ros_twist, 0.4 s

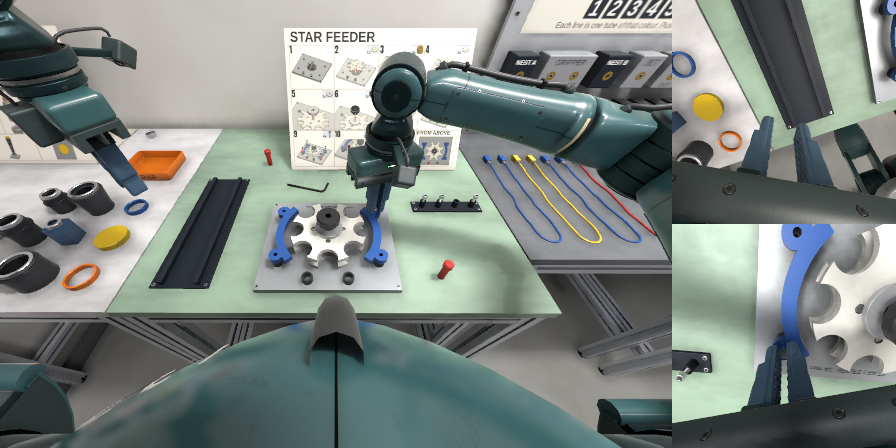R 434 -75 55, 1 2 -100, -33 94 1, 8. L 372 290 161, -1 -1 -100, -57 -82 1, 22. Base. Head 0 49. Camera 107 0 372, 66 0 -75, 0 -100 0

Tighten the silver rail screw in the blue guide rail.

right_twist: {linear: {x: 0.000, y: 0.000, z: 0.000}, angular: {x: 0.03, y: 0.03, z: -2.18}}
right_gripper: {position: 0.000}
left_twist: {linear: {x: 0.000, y: 0.000, z: 0.000}, angular: {x: 0.00, y: 0.00, z: 0.00}}
left_gripper: {position: 0.022}
cmd_vel: {linear: {x: 0.000, y: 0.000}, angular: {z: 0.000}}
head: {pan: 0.00, tilt: 0.00}
